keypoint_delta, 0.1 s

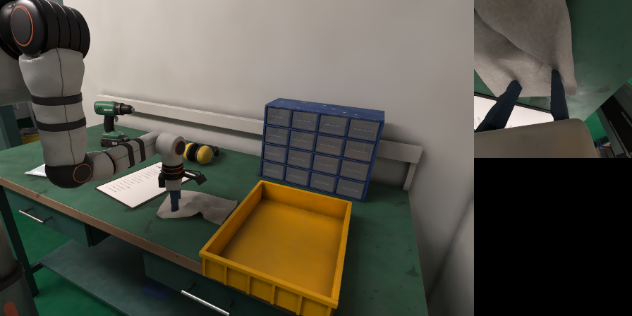R -178 490 737, 0 100 1, 10 1 -100, 65. Camera 1329, 1 39 92, 100 -4 0

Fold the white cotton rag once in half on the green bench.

R500500502501502469498499522
